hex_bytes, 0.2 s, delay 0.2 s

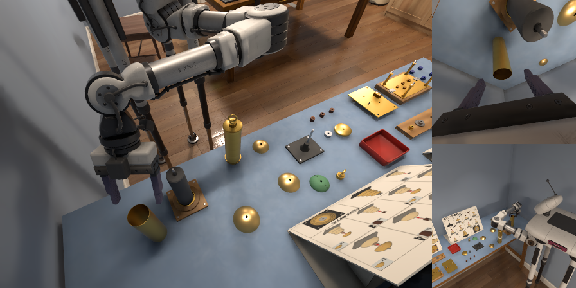R -198 426 178, -1 89 -46, 100 0 -2, 84. Base. Camera 618, -6 81 59, 100 7 0

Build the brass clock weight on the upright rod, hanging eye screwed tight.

8397D29487FF800821510800800800
